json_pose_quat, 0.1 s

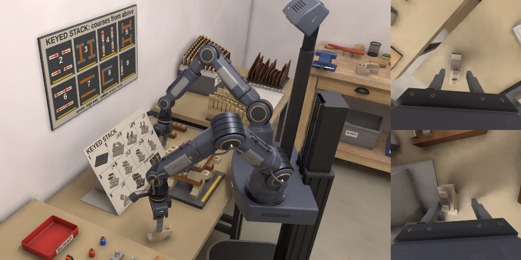R 509 -289 37, 11 22 -97, -42 -88 -24, 75. L 463 286 83, 0 0 -100, 31 -95 0, 52. Base. Camera 370 1317 1105, -2 -86 -52, -100 -2 6
{"right": {"position": [0.509, -0.289, 0.037], "rotation": [0.119, -0.968, 0.218, -0.028], "gripper": 0.075}, "left": {"position": [0.463, 0.286, 0.083], "rotation": [0.001, 0.988, 0.156, 0.000], "gripper": 0.052}, "base": [0.000, 0.000, 0.000]}

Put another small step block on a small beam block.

{"right": {"position": [0.509, -0.287, 0.033]}, "base": [0.000, 0.000, 0.001]}
